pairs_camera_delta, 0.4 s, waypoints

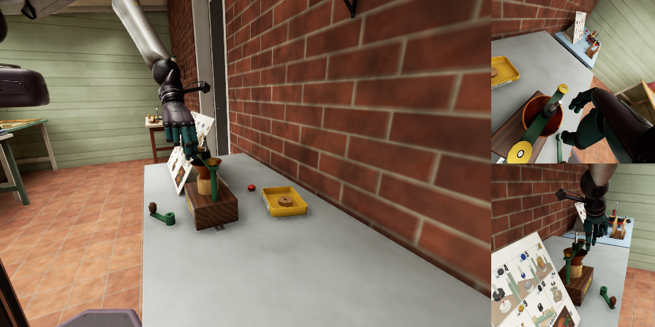R -156 -31 596, 2 95 31, 45 27 -85, 44, tips 15 17 125, 23 76 126, 7 76 125, -10 40 66, -21 39 60. Base. Camera 348, -2 -95 -31

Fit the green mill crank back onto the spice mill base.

position x=-58 y=+141 z=+7 rotation rx=-0.2 ry=-27.8 rz=-9.1 grip=-1 thumb thumb_x=+0 thumb_y=+0 thumb_z=+0 index index_x=+0 index_y=+0 index_z=+0 ring ring_x=+0 ring_y=+0 ring_z=+0 little little_x=+0 little_y=+0 little_z=+0 | base forward=+0 left=+0 turn_left=+0.0
